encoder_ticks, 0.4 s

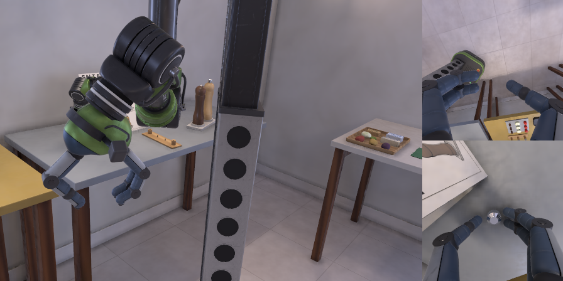R joints 24 14 56 -40 -47 -111, 499 -467 20, 0 0 -100, -32 95 0, 36, tips 0 -27 145, 12 26 146, -12 26 147. L joints 95 -7 131 36 -101 130, 120 552 312, 0 0 -100, 87 50 0, 42, tips 0 30 129, 12 -29 131, -12 -29 131. Torso joints 812. Base. Camera -26 1031 605, -2 -94 -35, -100 -1 9
2325,2205,2682,1595,1513,781,36,0,-27,145,12,26,146,-12,26,147,3124,1969,3534,2462,894,3527,42,0,30,129,12,-29,131,-12,-29,131,812,0,0,2048

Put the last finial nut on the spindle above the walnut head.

2325,2205,2682,1595,1513,781,25,0,-20,145,12,21,147,-12,19,147,3124,1969,3534,2462,894,3527,42,0,30,129,12,-29,131,-12,-28,131,812,0,0,2048
